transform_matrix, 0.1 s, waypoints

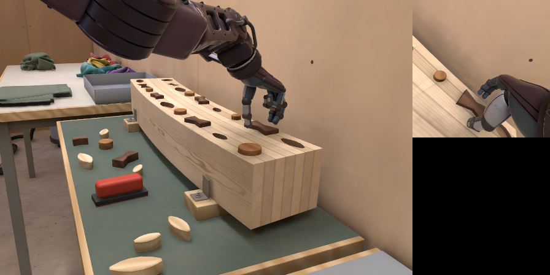R 608 -82 928, 3 0 -100, 99 10 3, 48, tips 12 8 104, 19 68 105, 5 69 105, -8 35 50, -18 34 45. Base. Camera 215 -708 1126, 38 87 -31, 92 -39 1
matrix: -0.103 0.994 0.027 0.608 0.995 0.103 0.002 -0.082 0.000 0.027 -1.000 0.928; gripper: 0.048; thumb: 0.012 0.008 0.104; index: 0.019 0.068 0.105; middle: 0.005 0.069 0.105; ring: -0.008 0.035 0.050; little: -0.018 0.034 0.045
base: 0.000 0.000 0.000

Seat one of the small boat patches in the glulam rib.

matrix: -0.102 0.994 0.027 0.599 0.995 0.102 0.004 -0.085 0.001 0.027 -1.000 0.940; gripper: 0.051; index: 0.020 0.070 0.106; middle: 0.005 0.071 0.105; ring: -0.008 0.034 0.053; little: -0.018 0.034 0.047
